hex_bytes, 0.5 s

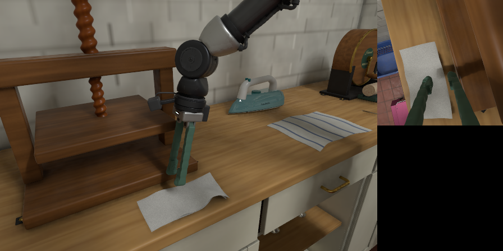R -37 325 473, -20 97 -11, -44 1 90, 33. Camera 372, -1 39 92, 100 2 0

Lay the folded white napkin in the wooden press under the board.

7F37D6807819BE87E99F9
